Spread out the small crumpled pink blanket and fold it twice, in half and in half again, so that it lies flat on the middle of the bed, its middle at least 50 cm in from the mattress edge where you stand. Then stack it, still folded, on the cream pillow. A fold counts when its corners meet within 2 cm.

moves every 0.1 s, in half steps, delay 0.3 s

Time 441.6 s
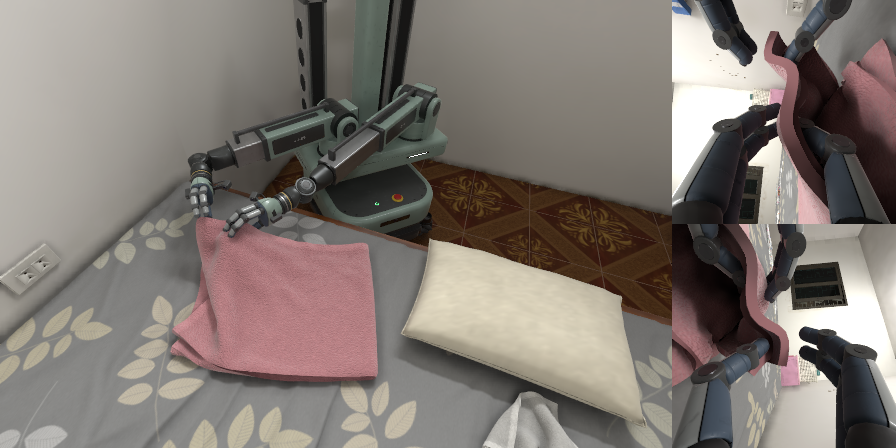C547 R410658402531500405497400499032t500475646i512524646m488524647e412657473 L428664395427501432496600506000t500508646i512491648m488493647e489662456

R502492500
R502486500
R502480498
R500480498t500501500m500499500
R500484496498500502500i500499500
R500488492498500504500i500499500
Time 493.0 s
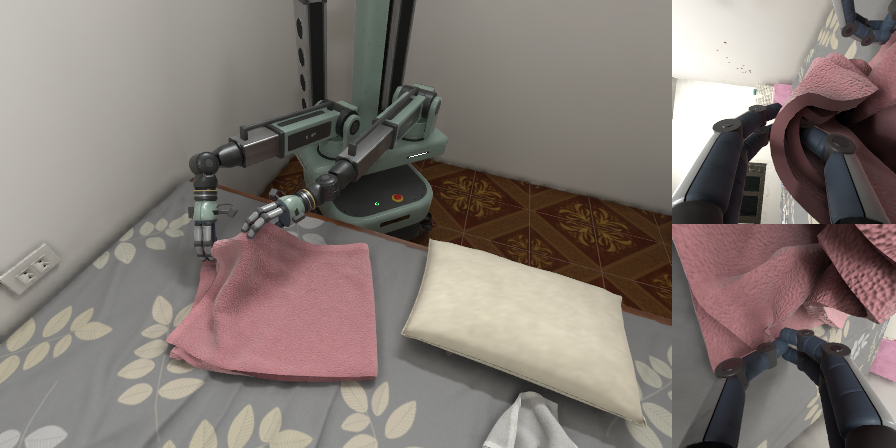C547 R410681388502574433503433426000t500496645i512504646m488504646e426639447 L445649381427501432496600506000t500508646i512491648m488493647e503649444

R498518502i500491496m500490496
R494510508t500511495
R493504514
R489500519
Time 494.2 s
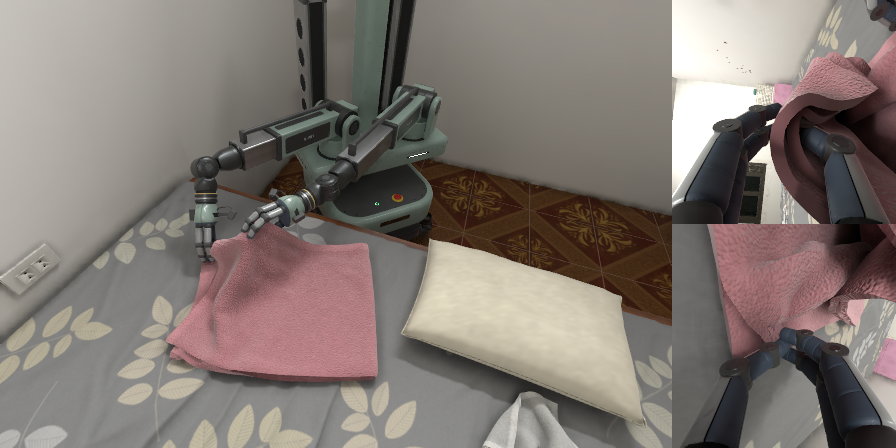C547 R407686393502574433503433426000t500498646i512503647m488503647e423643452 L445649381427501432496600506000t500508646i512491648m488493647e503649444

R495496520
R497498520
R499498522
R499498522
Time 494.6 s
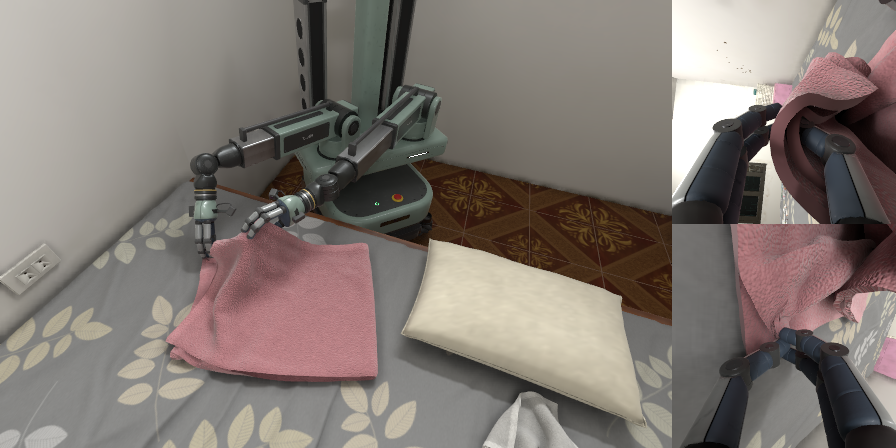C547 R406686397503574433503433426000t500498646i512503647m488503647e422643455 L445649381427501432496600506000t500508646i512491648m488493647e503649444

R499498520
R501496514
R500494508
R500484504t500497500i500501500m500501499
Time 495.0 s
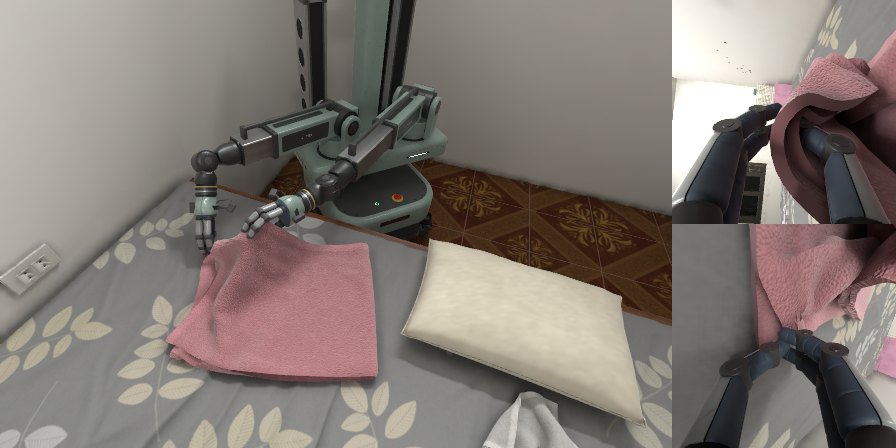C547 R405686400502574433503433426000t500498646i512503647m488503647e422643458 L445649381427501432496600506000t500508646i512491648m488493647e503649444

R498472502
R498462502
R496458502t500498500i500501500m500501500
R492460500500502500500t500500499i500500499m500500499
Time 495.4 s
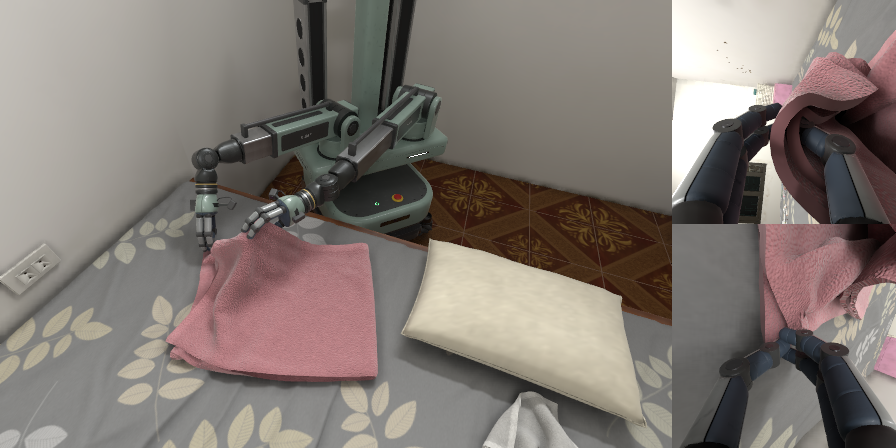C547 R405685402503574433503433426000t500497646i512503647m488504647e422642459 L445649381427501432496600506000t500508646i512491648m488493647e503649444

R486464497498502500500i500499500m500499500
R480468495496504500500t500502499i500499499m500498499
R478468495496504500500t500502499i500498499
R478468495496504500500
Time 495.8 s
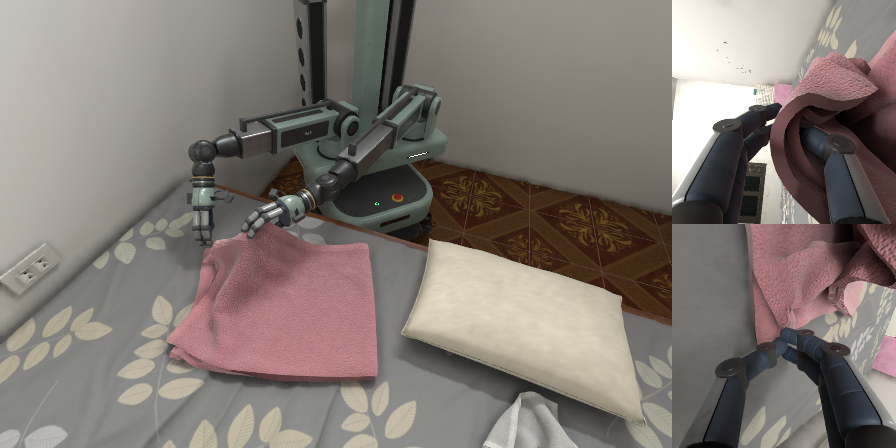C547 R404679402502574433502433426000t500495645i512504646m488504646e421636459 L445649381427501432496600506000t500508646i512491648m488493647e503649444

R480470495496504500500
R486480497
hold
Ri500499500
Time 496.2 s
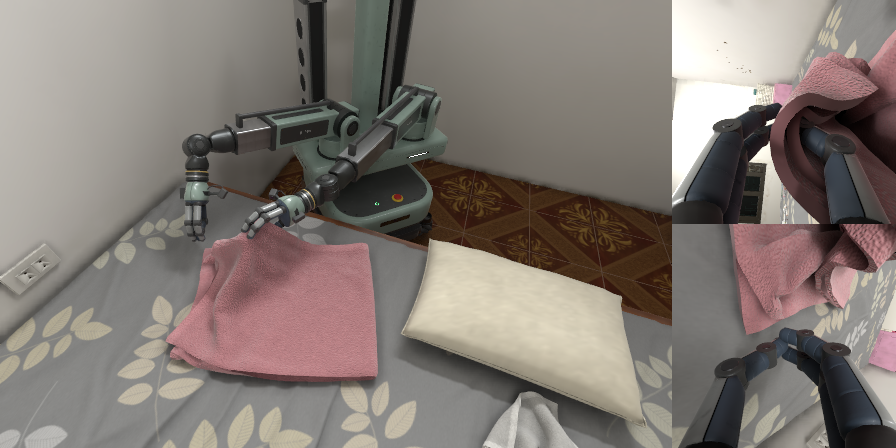C547 R401674401501573432501432427000t500496645i512503646m488504646e419634459 L445649381427501432496600506000t500508646i512491648m488493647e503649444

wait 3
Rt500501500
hold
hold
Ri500500499
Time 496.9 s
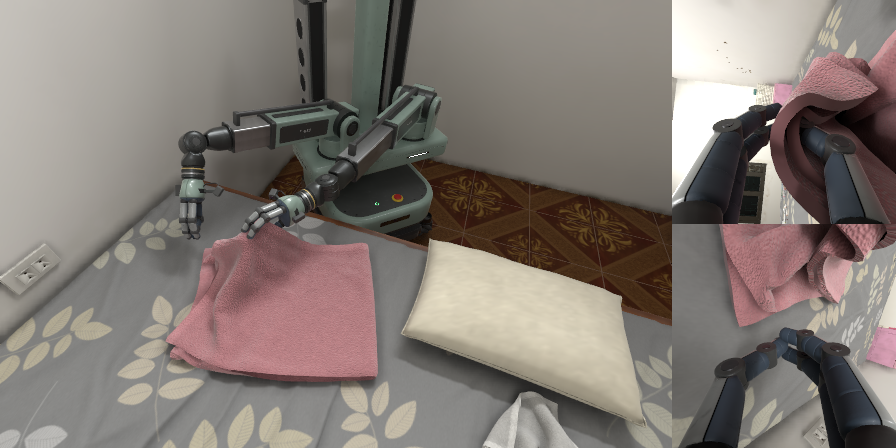C547 R399672401500572431500431428000t500496645i512504646m488504646e418632459 L445649381427501432496600506000t500508646i512491648m488493647e503649444

hold
hold
Ri500499500
Rt500501499
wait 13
Ri500499499
hold
Rt500502499m500498499
hold
R506490502494500498500t500499500i500501500m500501500 L500498502502500502500
R514480505482498493500t500489501i500511501m500510501 L498498506504500504500
R522470509469498487500t500480501i500517501m500520501 L496498510508500508500
R525464511463498484500t500477501i500521501m500522500 L497498512508500510500
R527462511461496482500i500517500m500517500 L495498514510500510500
R525462511463494480500 L495498514510500510500
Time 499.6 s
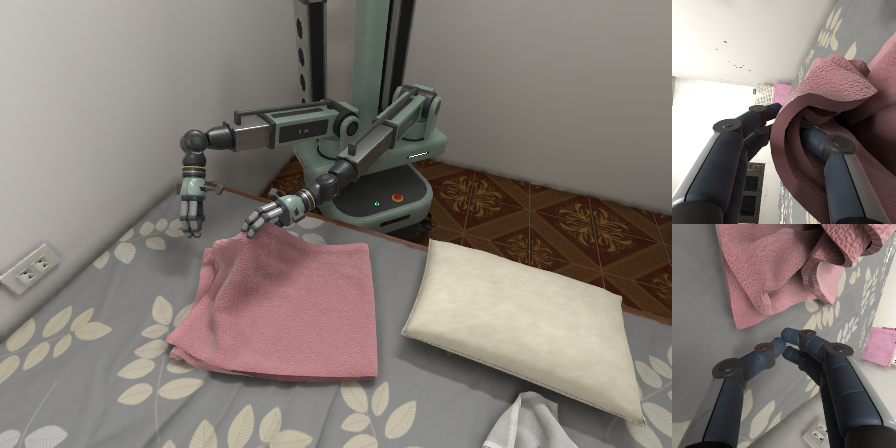C547 R400670401502568427499427432000t500491645i512508646m488507647e418633461 L445649382427501432495600507000t500508646i512491648m488493647e503649444

R525466511465496478500 L495496512510500510500
R524472509469498473500 L497496512508500510500
R526480507471498471500 L497498512508500510500
R526484505472498469500 L497498512510500510500
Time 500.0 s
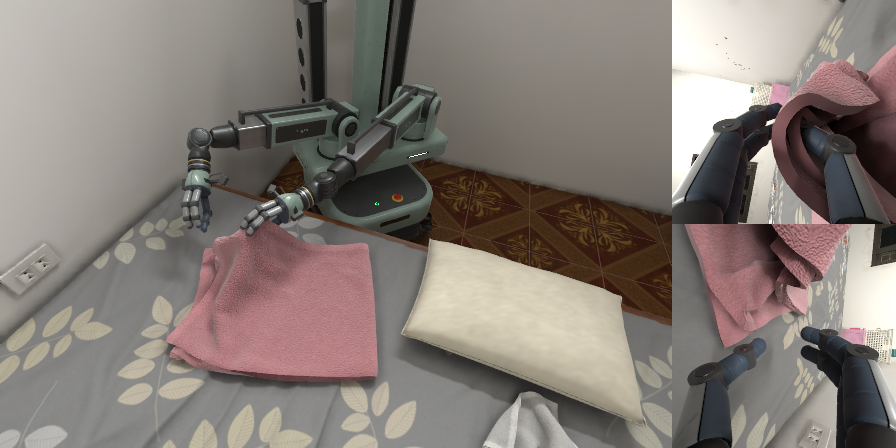C547 R405663403511547412490413452039t500471646i512527646m488527647e418638470 L444649384426501432489598514000t500508646i512491647m488493647e502649447

R526484505474496467500 L495498512510500510500
R526486505476496467500 L495498512510500510500
R524486505476494465500 L495498512508500510500
R524488505478494465500 L495498512508500510500
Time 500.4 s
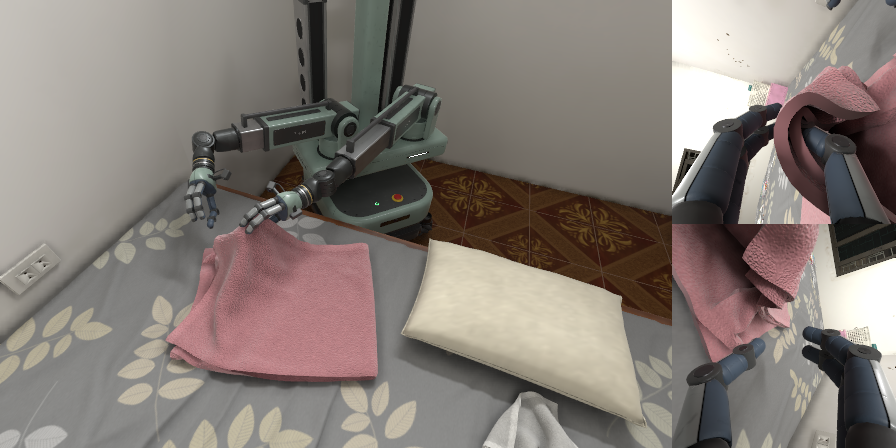C547 R410660404519529406474409467040t500471646i512528646m488528647e419644475 L443649386426501432484597520000t500508646i512491647m488493647e502649449

R522488505478492465500 L497498512508500508500
R524488505478490465500
R518490503483492471500
R512492501
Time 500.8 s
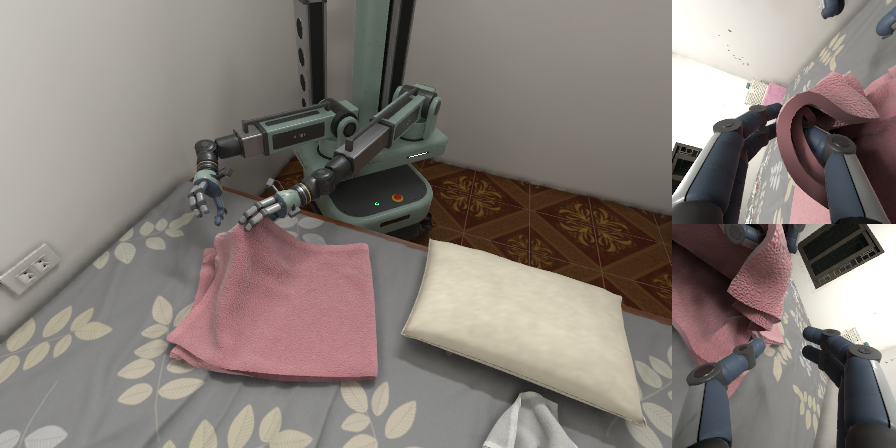C547 R413658404526514404458412476040t500471646i512528646m488528647e419649476 L442649388426501432479595524000t500508646i512491647m488493647e501649450

R506496502496498492500
hold
hold
hold
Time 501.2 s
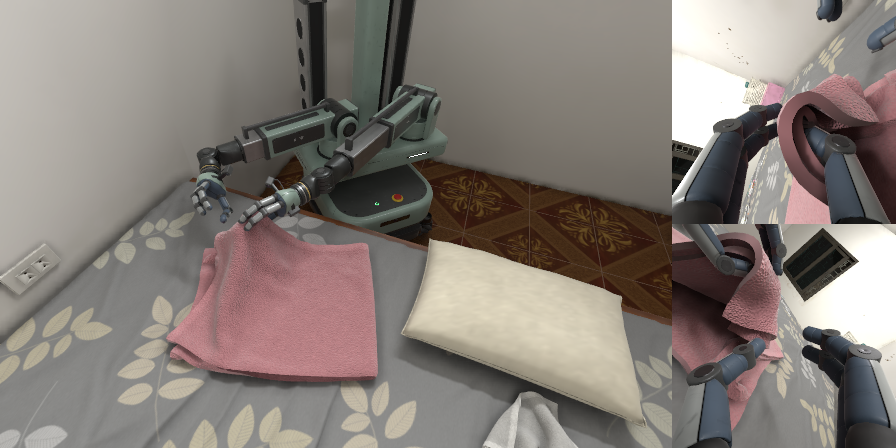C547 R416656405531501405446418482040t500471646i512528646m488528647e419655476 L442649389426501432478594526000t500508646i512492647m488493647e501649451

hold
R490500504502500508500t500497500i500503500m500504500 L492502506
R477502511505500516500t500495500i500505500m500505500 L483508511502500498500
R467504516507498524500m500505500 L473512517502500496500
R465506516507498526500 L473514517502500494500
R465506516507498526500 L471514519502500494500
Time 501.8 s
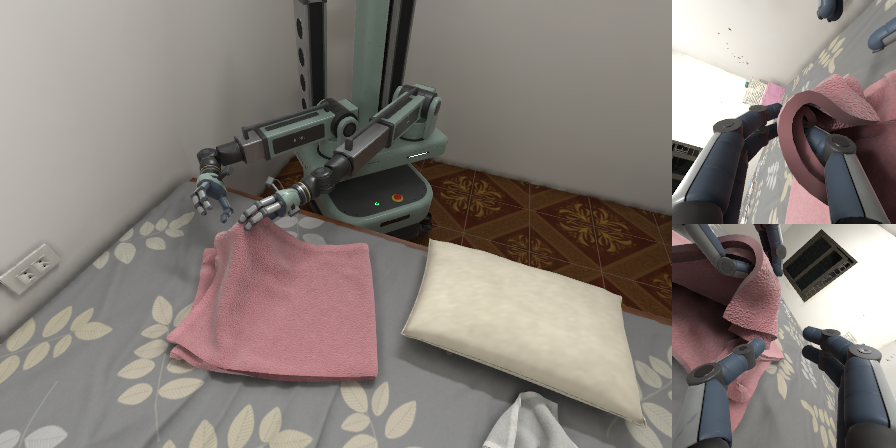C547 R415656405531502405447417482042t500470646i512529646m488529647e417654477 L441650389426501432478594526000t500508646i512492647m488493647e500649451

R467506516507498526500 L471514519502500494500
R465506518507498526500 L473514517502500494500
R467508516507498526500 L475514515502500494500
R483510511507498522500 L481520513502500494500
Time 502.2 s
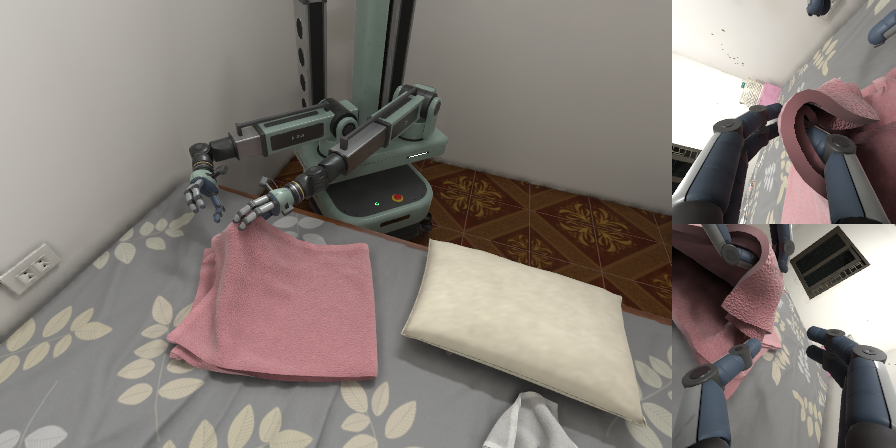C547 R409658408531510405460411478049t500466646i512533646m488533647e411651478 L436652392426505432481595527000t500508646i512492647m488493647e495650454

R500514506507498518500 L488526509504500492500
R512516501509498516500 L494532506504502492500i500524487
R516518501509496516500 L496534504504502492500
R516518499509496516500 L496536504502500492500
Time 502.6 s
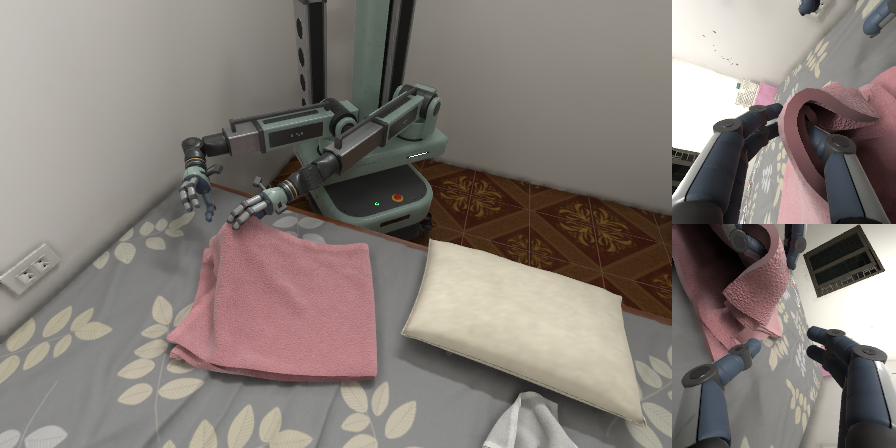C547 R404660410530518406473407473049t500466646i512533646m488533647e408649479 L432656395427508432485595528000t500508646i512492647m488493647e492651456

R516518499507496514500 L498536504502500492500
R518518499507498514500 L506530502502500492500
R518518499507498514500 L518524499502500494500
R518518499509496514500 L526520499502500494500
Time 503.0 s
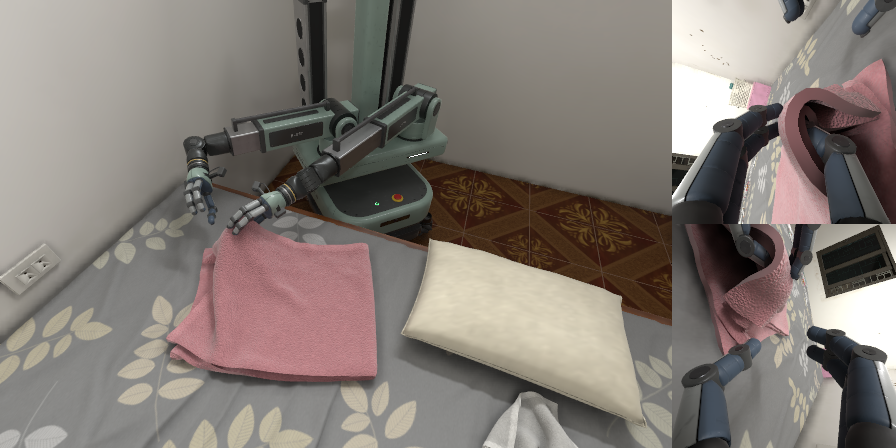C547 R407664411530525408482407469049t500466646i512533646m488533647e411649479 L431662396427513433490595529000t500508646i512492647m488493647e491654456

R518518499509496514500 L528518499502502494500
R524516499506498510500 L528518499502502492500
R534514496504498506500 L528518497502500494500
R540512496 L528516497502500494500
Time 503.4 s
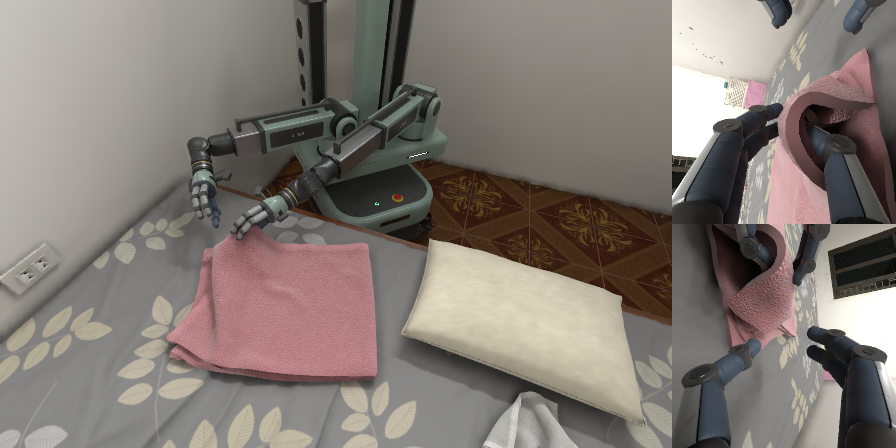C547 R409667411529531409489407465049t500466646i512533646m488533647e413649478 L433667396428516433494595530000t500508646i512492647m488493647e493656456

R542512496502500502500 L528512497504500496500m500523487
R542510496502500502500 L530510497504500496500
R542510496 L530508497
R542512496502500500500 L530508497504500496500
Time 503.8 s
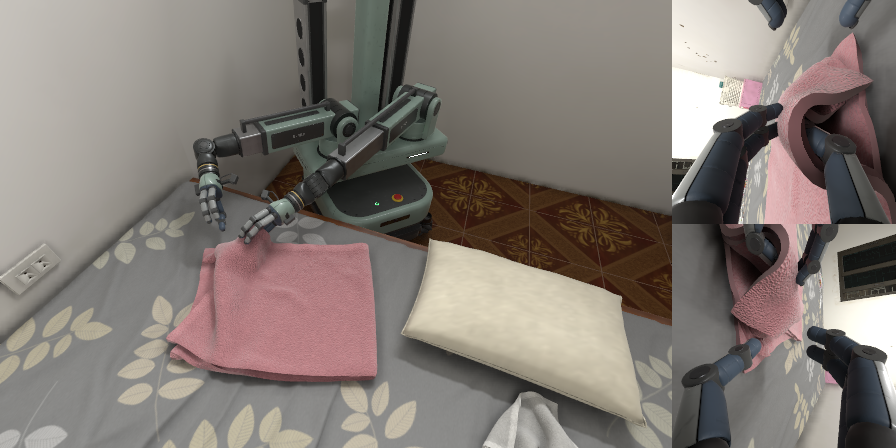C547 R414670410529535411494408462049t500466646i512533646m488533647e418650478 L437670396428520434498595531000t500508646i512492647m488493647e497657456

R542512496504500500500 L530508499
R542512496 L530506497504500498500
R540510496502500502500 L530506497504500498500
R528506497 L522504497
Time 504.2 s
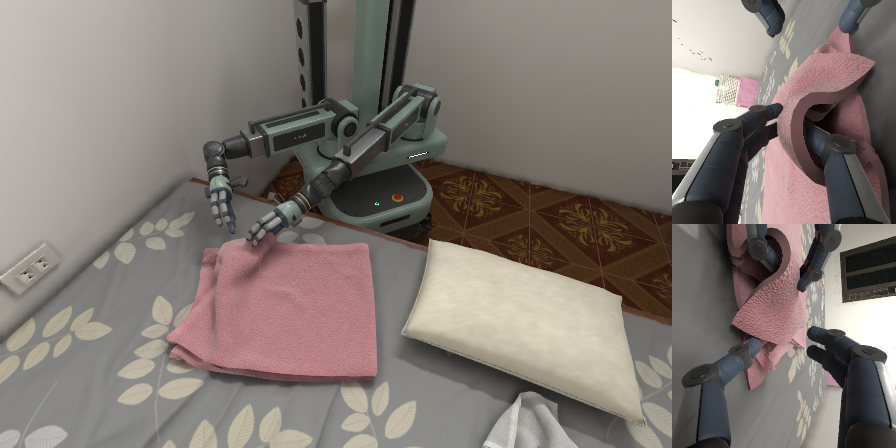C547 R422673409529536411495408461049t500466646i512533646m488533647e426651477 L443672395428523434500594533000t500508646i512492647m488493647e502657455

hold
hold
R502498500
hold
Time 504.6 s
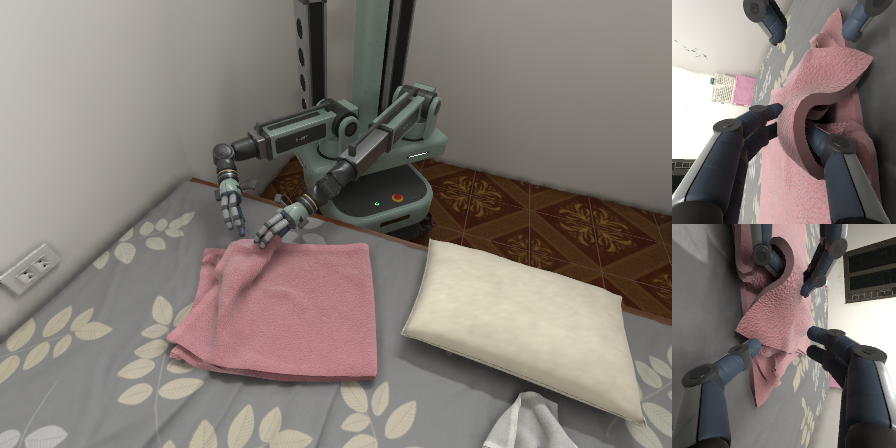C547 R427675409529537412495409460049t500466646i512533646m488533647e430652477 L447674395429525435501594535000t500508646i512492647m488493647e505657455

hold
hold
hold
hold
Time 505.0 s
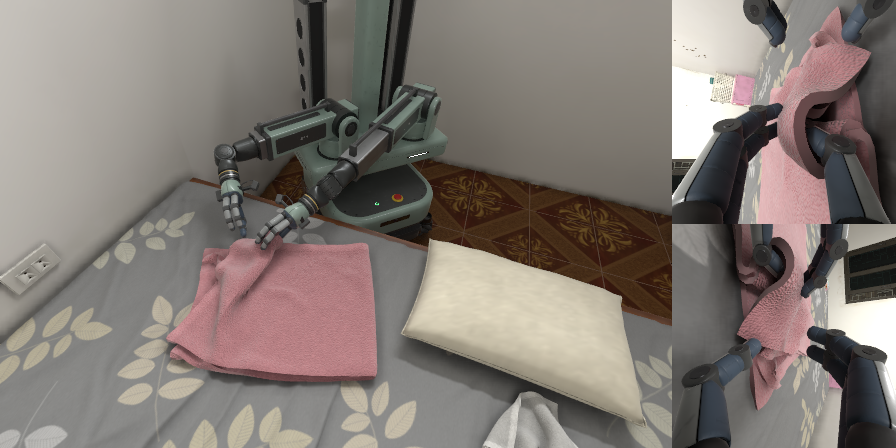C547 R428675409529537412495409460049t500466646i512533646m488533647e431652477 L447674394429525435502594535000t500508646i512492647m488493647e505657455

R506506502510502492500t500499500i500501500m500501500
R512514503517504483500
R518518505523506477500
R520520507525508477500i500501500
R522522507525508477500
R522522505525508477500
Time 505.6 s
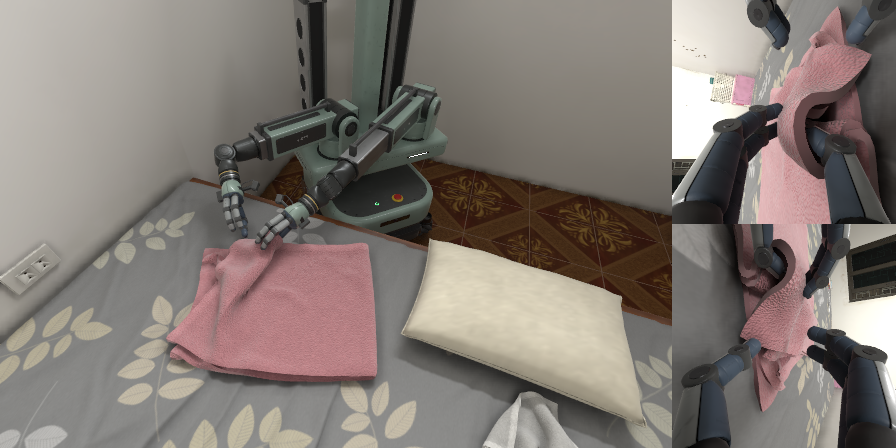C547 R429677409530541414489412454051t500466646i512533646m488533647e431652476 L447674395429525435502594535000t500508646i512492647m488493647e505657455

R522518495519508481500
R521512483511506485500
R523508475508506490500
R523504471504506492500
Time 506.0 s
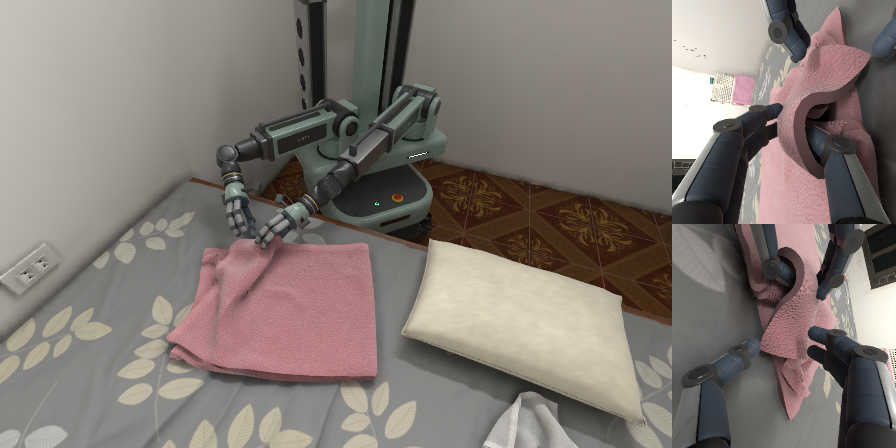C547 R432680410532548418476420444051t500465646i512534646m488534647e433651475 L447674395429525435502594535000t500508646i512492647m488493647e505657455

R517502469
R510498467
R504496468
R503494470
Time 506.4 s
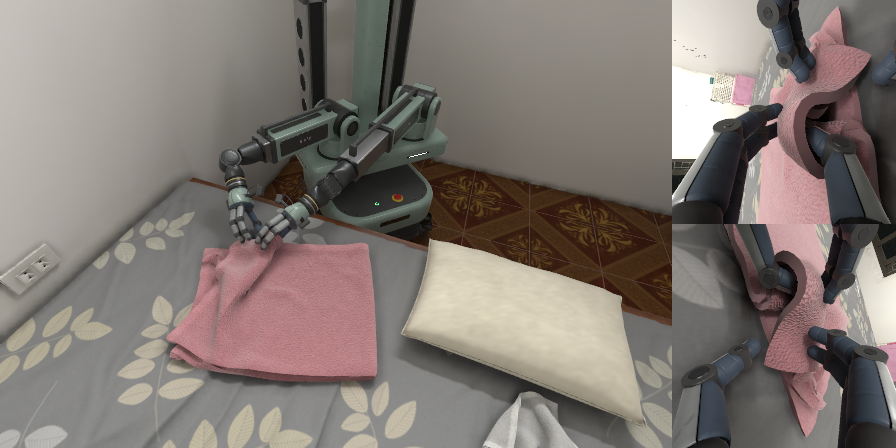C547 R436683406532550420468426441051t500465646i512534646m488534647e436652471 L447674395429525435502594535000t500508646i512492647m488493647e505657455

R499488480498498500500
R494482492494498500500
R490478500492498500500
R488476503490498502500
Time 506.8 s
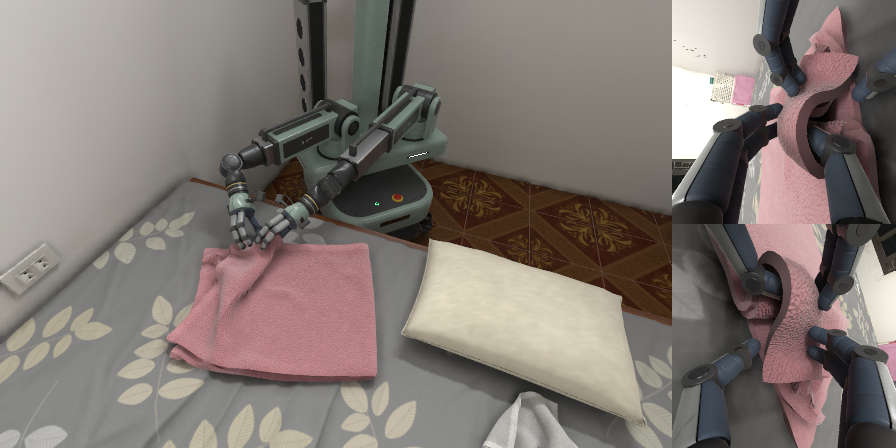C547 R437682401532550420467426441051t500465646i512534646m488534647e435652467 L447674394429525435502594535000t500508646i512492647m488493647e505657455

R490476502486496503500
R490476504484496505500
R492476504484496505500
R492476504484496505500
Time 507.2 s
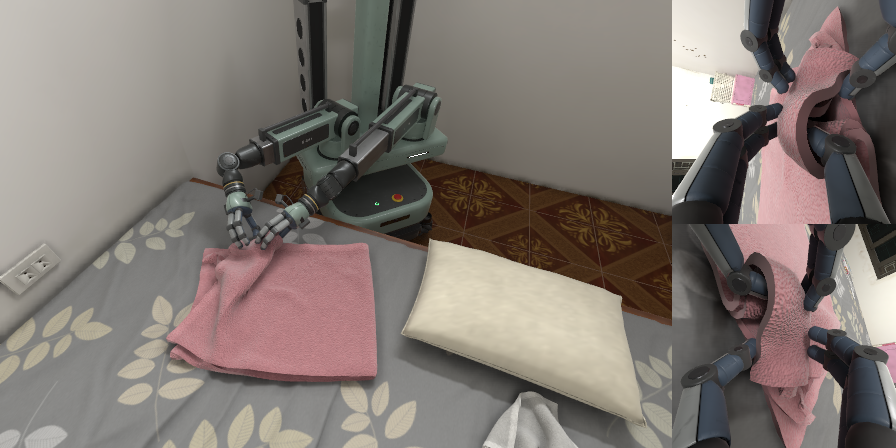C547 R435679400533547418468424443051t500465646i512534646m488534647e434651467 L447674394429525435502594535000t500508646i512492647m488493647e505657455

R492474504484494505500
R492476504484496505500
R496482504488496503500
R498490502
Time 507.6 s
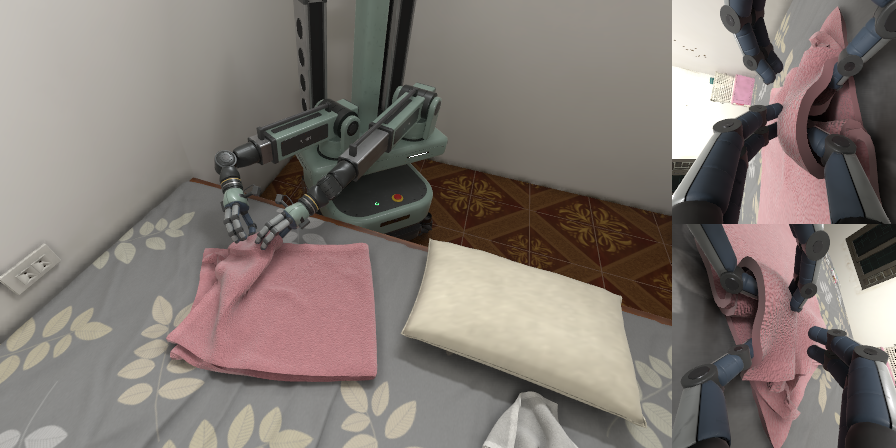C547 R434675401534540415471418450051t500465646i512534646m488534647e432651469 L447674394429525435502594535000t500508646i512492647m488493647e505657455

hold
hold
hold
R502500498500500502500t500505500i500495500m500495500
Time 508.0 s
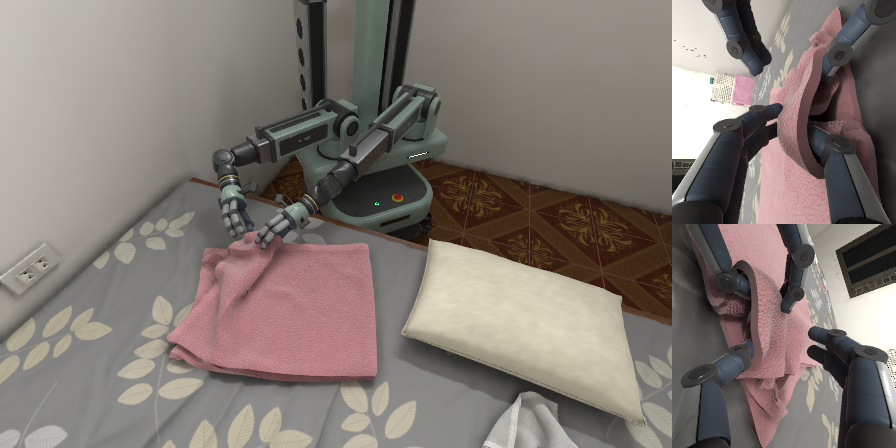C547 R433672401535535413474414455051t500465646i512534646m488534647e431652470 L447674395429525435502594535000t500508646i512492647m488493647e505657455

R502502496498500504500
R502504494t500505500m500495500
R502504494498498504500t500505500i500495500m500495500
R502504492t500505500i500495500m500494500
R502504494498498504500t500505500i500495500m500494500
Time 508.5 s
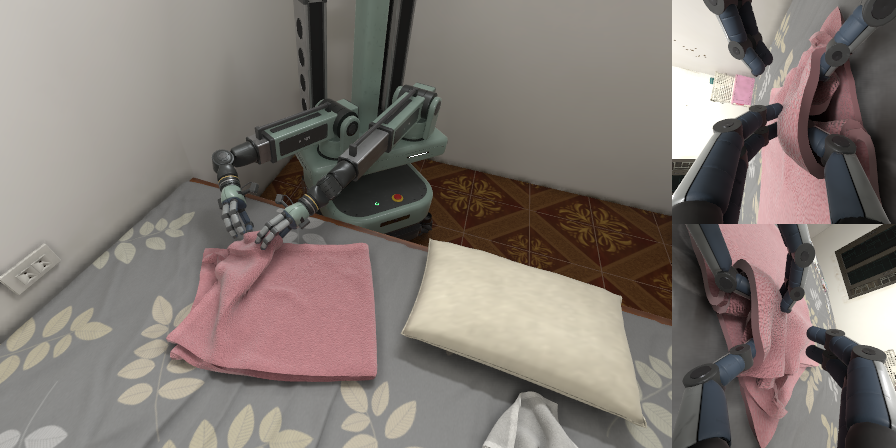C547 R433673401535534413475414456045t500468646i512531646m488531647e431652470 L447674395429525435502594535000t500508646i512492647m488493647e505657455

Rt500505500i500495500m500494500
R504502500498498504500t500505500i500495500m500494500
R504502502498498504500t500505500i500495500m500494500
R504504504496498504500t500505500i500495500m500494500
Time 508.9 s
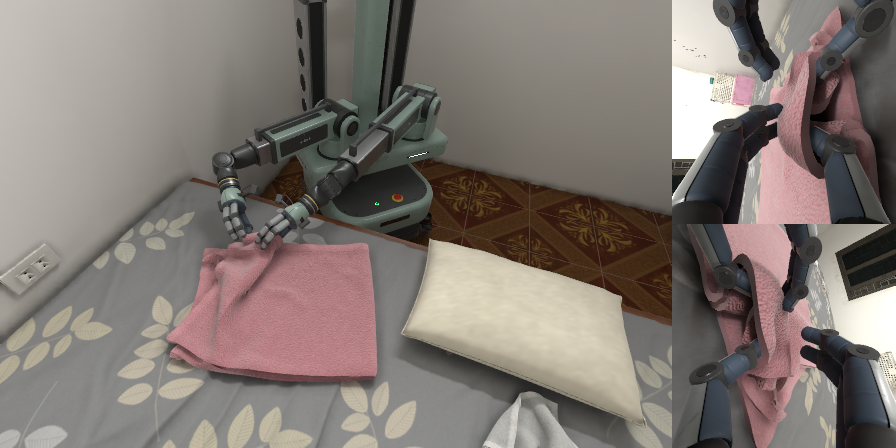C547 R433674400535534413477413457033t500474646i512525646m488524647e430653469 L447674394429525435502594535000t500508646i512492647m488493647e505657455

R502504504496498504500t500505500i500495500m500494500
R502502504496500504500t500505500i500495500m500494500
R500502504496500504500t500505500i500495500m500494500
R502502504496498504500t500505500i500495500m500494500
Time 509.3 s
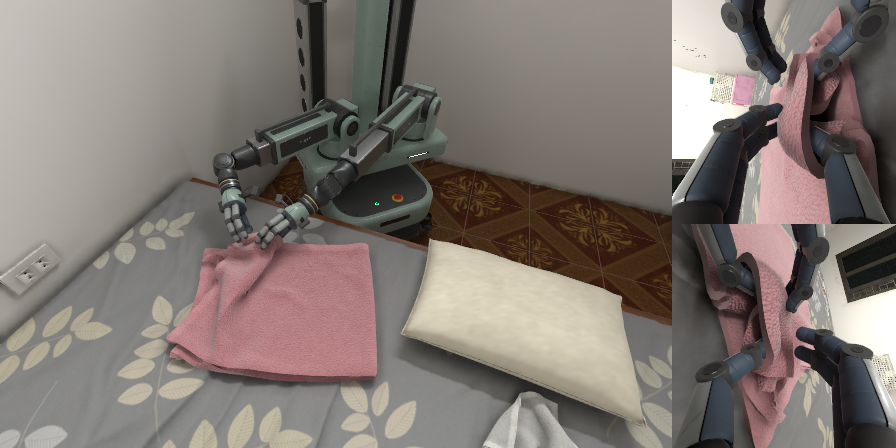C547 R433675400536534413480412458021t500480646i512520646m488517647e431654470 L447674394429525435502594535000t500508646i512492647m488493647e505657455

R500502504t500505500i500495500m500494500
R502502504498498504500t500505500i500495500m500494500
R502502504496498504500t500505500i500495500m500494500
R502502504496498504500t500505500i500495500m500494500
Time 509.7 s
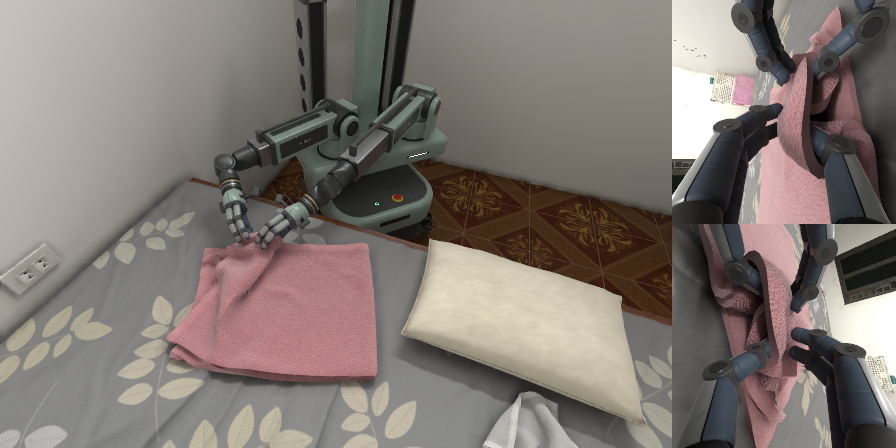C547 R433676401535532412482410460009t500486646i512514647m488511647e431655470 L447674395429525435502594535000t500508646i512492647m488493647e505657455

R500502504496498504500t500506500i500495500m500493499
R500504502t500507499i500494500
R502502502498500502500t500502498i500493499
Rt500502498i500492499m500495498
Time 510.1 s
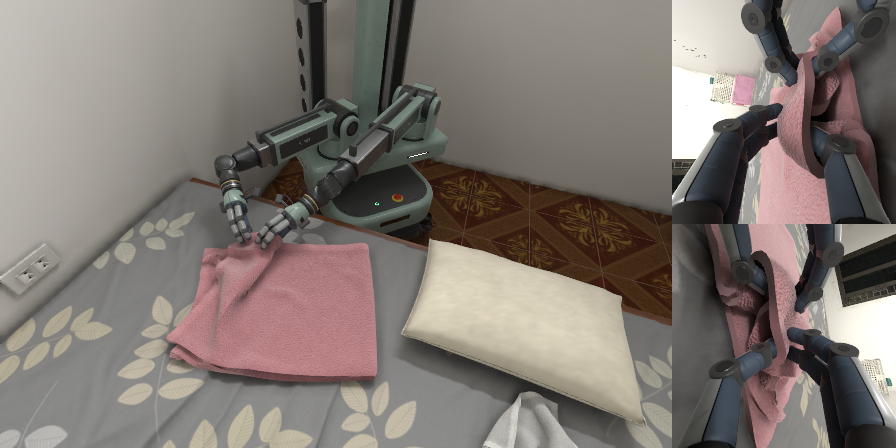C547 R433676401536531412484409461002t500490647i512510647m488507648e431656471 L447674395429525435502594535000t500508646i512492647m488493647e505657455

Ri500491498
Rt500510497i500495497m500494497
Rt500514495i500493496m500491496
R500498500t500517494i500491495m500489495
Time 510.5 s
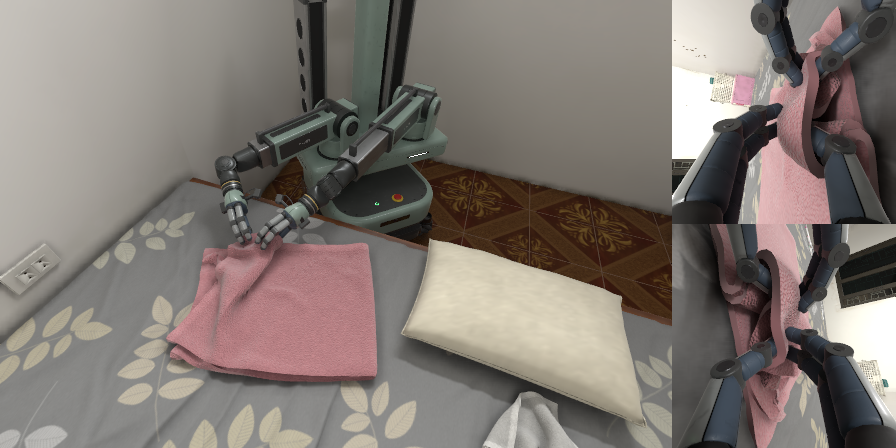C547 R433677402536531412485409462001t500488647i512508648m488505648e431657471 L447674395429525435502594535000t500508646i512492647m488493647e505657455

hold
hold
hold
R502496500498498504500 L500496500t500471482
R502494500498498506500 L500494498t500480488i500516491m500515491
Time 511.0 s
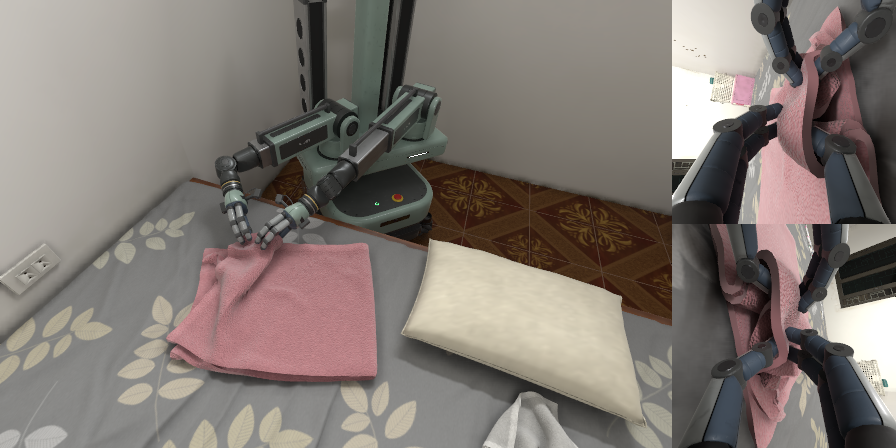C547 R433677402536531412485409462000t500490647i512508648m488506648e431657471 L447674395429525435502594535000t500508646i512492647m488493647e505657455

R502494500498498508500 L502492498t500498496i500501497m500500497
R502494500496498508500 L502490498t500510499i500491499m500489499
R502494500496498508500 L502490498t500513500i500489500m500488500
R502492500496496508500 L502490498t500513501i500488501m500487501
R502492500496496508500 L502490498t500509501i500494501m500494501
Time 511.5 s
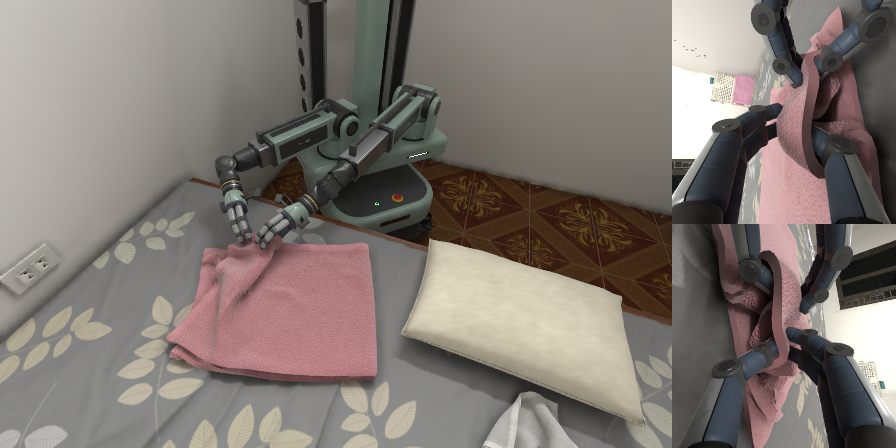C547 R433676402536531412488408463000t500490647i512508648m488506648e431656471 L447673394429525435502594535000t500509645i512491647m488492647e505657455

R500492500496498508500 L502492498t500502500
R498494498498498506500 L500494498t500498500i500501500m500501500
R494494496498498506500
R492494494498498506500 L500496500
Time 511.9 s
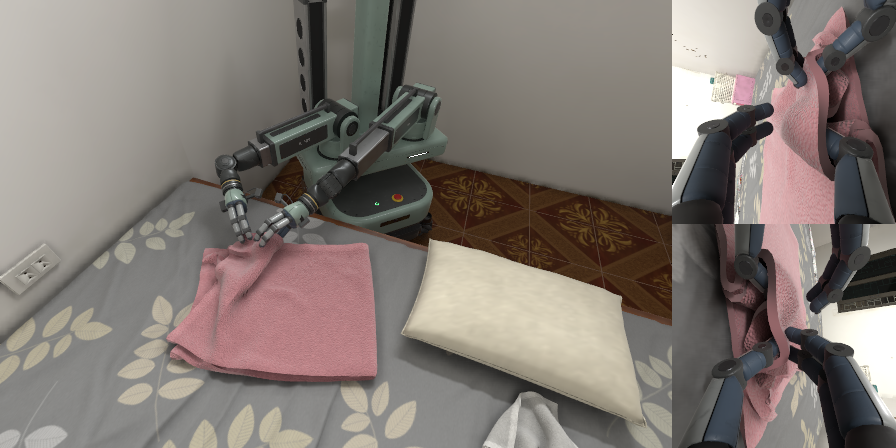C547 R434676402536531412493407464000t500490647i512508648m488506648e431656471 L447672394429525435502594535025t500522645i512480647m488480647e505656454

R492494492496498506500
R492494492496498506500
R492494492496498506500
R492494492498498506500
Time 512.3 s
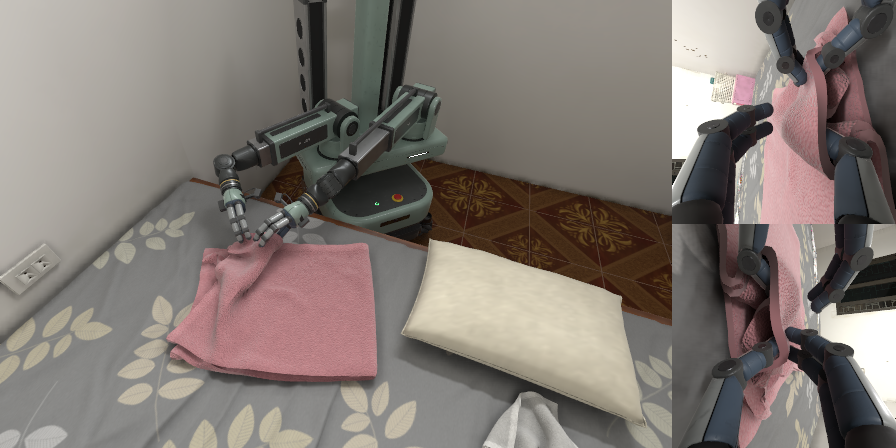C547 R432675401536531412498406466000t500490647i512508648m488506648e430655470 L447672394429525435502594535023t500521645i512481647m488481647e505655454

R492494492498498508500
R492494492498498508500
R492494492498498506500 Lt500499500
R494496494498498504500
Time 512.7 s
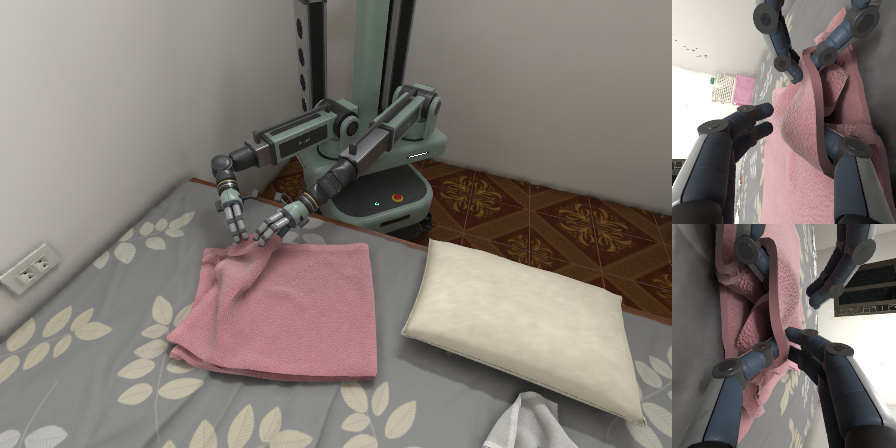C547 R431674400536531412501405467000t500490647i512508648m488506648e429655470 L447671394429525435502594535023t500520645i512481647m488481647e505655454

hold
hold
hold
hold
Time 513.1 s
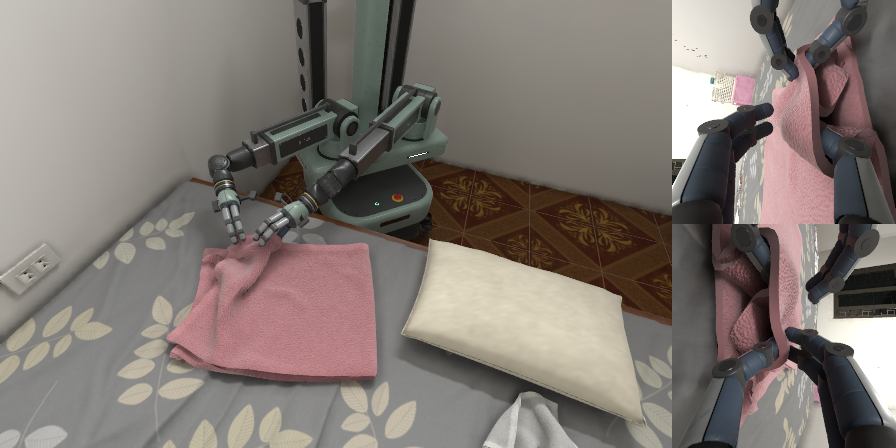C547 R429674398536531412505405469000t500490647i512508648m488506648e427654468 L447671394429525435502594535022t500520645i512481647m488481647e505655454

L502500500t500495500i500505500m500506500
L502500502
L502502502t500495500i500505500
L502502502t500495500i500505500m500506500
L500502502t500495500i500505500m500506500
L500502502t500495500i500505500m500506500
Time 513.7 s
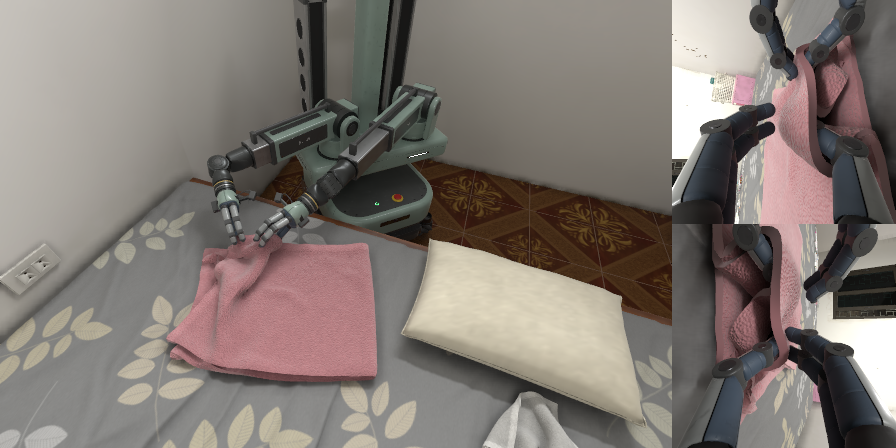C547 R429674398536531412505405469000t500490647i512508648m488506648e427654468 L447672394429525435502594535016t500517646i512484647m488484647e505656454

L500502502t500494500i500505500m500506500
L502502502t500494500i500506500m500506500
Lt500493499i500506499m500507499
L502500500t500498498i500507499m500509498
